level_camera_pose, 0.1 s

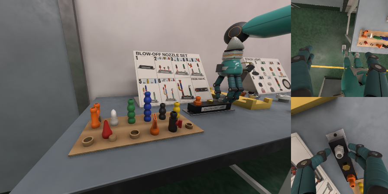R 328 106 396, 0 100 0, -5 0 -100, 42, tips 0 -30 145, 12 28 146, -12 29 146. L -335 -177 192, 0 100 0, 96 0 27, 126, tips 0 75 145, 12 -74 147, -12 -74 147. Base. Head -16 15. Camera 161, 0 26 97, 100 0 0
R582527349500600500495500400042t500500500i500500500m500500500 L416456298500600500596500527126t500500500i500500500m500500500 B500500500 E500500

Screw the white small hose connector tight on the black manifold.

R582527349500600500495500400034t500505500i500496500m500496500
